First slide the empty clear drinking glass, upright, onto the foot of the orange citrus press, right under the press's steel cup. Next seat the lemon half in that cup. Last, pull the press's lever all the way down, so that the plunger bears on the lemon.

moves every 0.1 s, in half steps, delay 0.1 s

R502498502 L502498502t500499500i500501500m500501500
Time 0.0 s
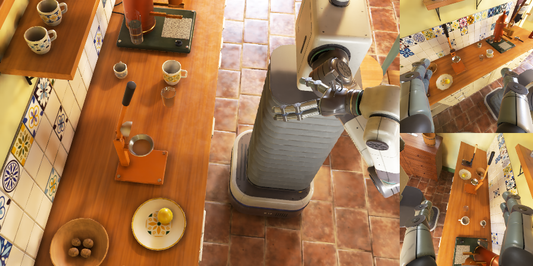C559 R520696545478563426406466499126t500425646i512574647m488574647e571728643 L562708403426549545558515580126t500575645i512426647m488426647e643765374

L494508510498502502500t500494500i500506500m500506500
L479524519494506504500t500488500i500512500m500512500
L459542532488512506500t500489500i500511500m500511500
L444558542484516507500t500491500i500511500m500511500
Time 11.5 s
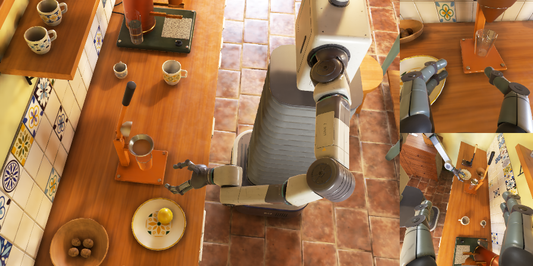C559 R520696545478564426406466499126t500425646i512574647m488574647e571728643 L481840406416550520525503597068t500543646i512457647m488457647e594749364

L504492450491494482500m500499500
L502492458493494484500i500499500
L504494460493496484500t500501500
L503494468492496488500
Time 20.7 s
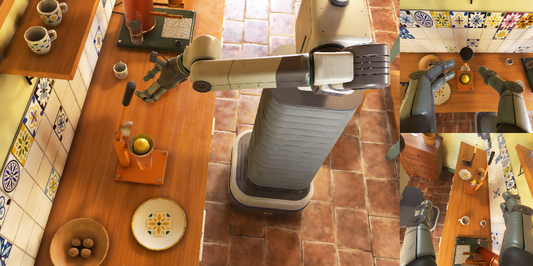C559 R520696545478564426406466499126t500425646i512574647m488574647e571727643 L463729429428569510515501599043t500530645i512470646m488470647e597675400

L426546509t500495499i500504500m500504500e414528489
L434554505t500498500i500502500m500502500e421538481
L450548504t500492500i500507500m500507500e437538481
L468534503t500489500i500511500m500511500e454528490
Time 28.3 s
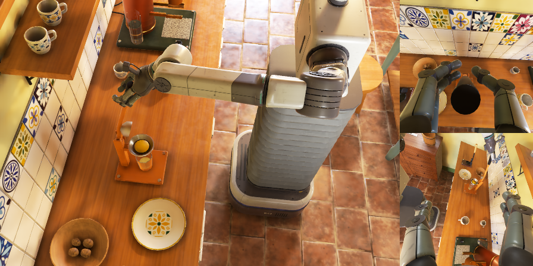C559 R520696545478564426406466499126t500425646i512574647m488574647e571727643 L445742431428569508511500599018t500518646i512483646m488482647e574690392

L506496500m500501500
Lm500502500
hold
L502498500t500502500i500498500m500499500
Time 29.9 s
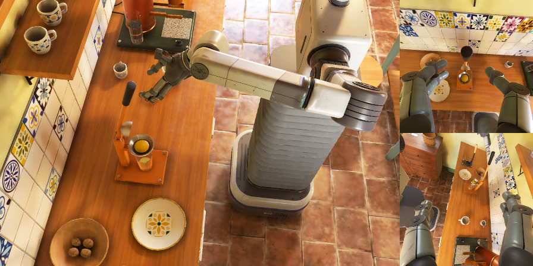C559 R520696545478564426406466499126t500425646i512574647m488574647e571727643 L467727429427568508511500599069t500544646i512458647m488458647e595690384

hold
hold
L506494500
L508494500
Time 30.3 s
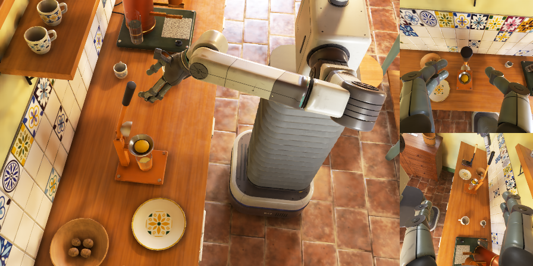C559 R520696545478564426406466499126t500425646i512574647m488574647e571727643 L467727429428568508511500599069t500544646i512458647m488458647e595690384

hold
hold
hold
hold
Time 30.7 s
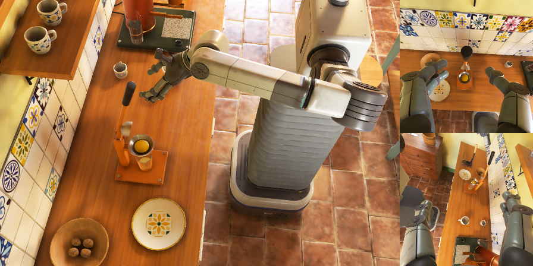C559 R520696545478564426406466499126t500425646i512574647m488574647e571727643 L467727429428568508511500599069t500544646i512458647m488458647e595690384

hold
hold
hold
hold
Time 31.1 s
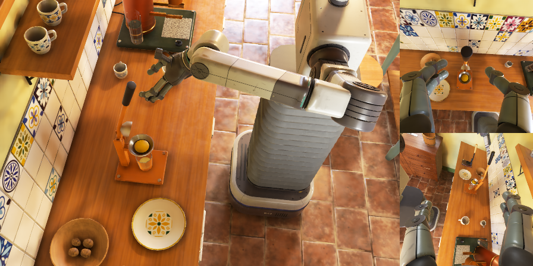C559 R520696545478564426406466499126t500425646i512574647m488574647e571727643 L467727429428568508511500599069t500544646i512458647m488458647e595690384

hold
hold
hold
hold
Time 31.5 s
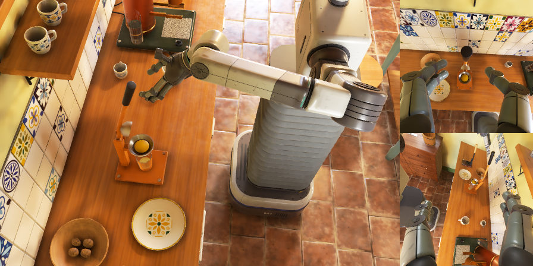C559 R520696545478564426406466499126t500425646i512574647m488574647e571727643 L467727429428568508511500599069t500544646i512458647m488458647e595690384

hold
hold
hold
hold
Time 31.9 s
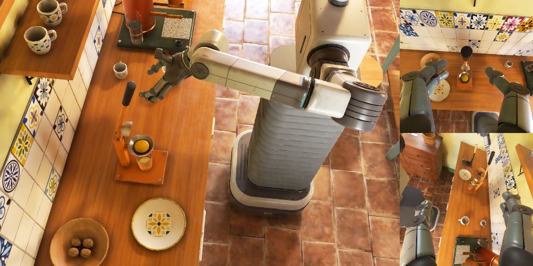C559 R520696545478564426406466499126t500425646i512574647m488574647e571727643 L467727429428568508511500599069t500544646i512458647m488458647e595690384

done
